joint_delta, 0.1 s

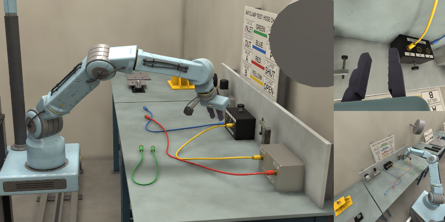R joints 50 45 50 70 -33 71 -68, 671 -199 1010, 35 28 -89, -62 79 0, 27. Torso joints 429. Base. Camera 247 -1754 1519, 15 94 -30, 99 -16 2

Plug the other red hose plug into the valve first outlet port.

R500500500499500500500500 B500557500
